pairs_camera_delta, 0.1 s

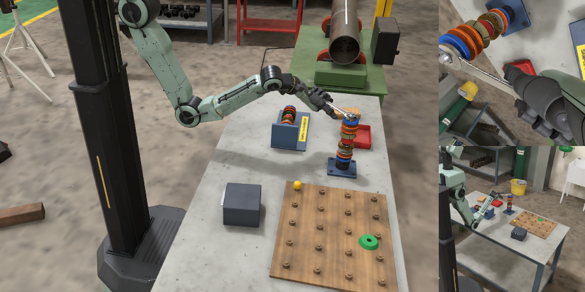R 424 -197 1454, 94 -32 10, 20 78 59, 0, tips 78 115 95, 29 55 68, 6 53 65, -16 50 57. Base. Camera 894, -2 -83 -56

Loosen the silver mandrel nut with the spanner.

position x=-4 y=+1 z=-2 rotation rx=-0.5 ry=-1.7 rz=-1.0 thumb thumb_x=+1 thumb_y=-1 thumb_z=+1 index index_x=+0 index_y=+2 index_z=-1 middle middle_x=+0 middle_y=+2 middle_z=+0 ring ring_x=+0 ring_y=+1 ring_z=-1 | base forward=+0 left=+0 turn_left=+0.0
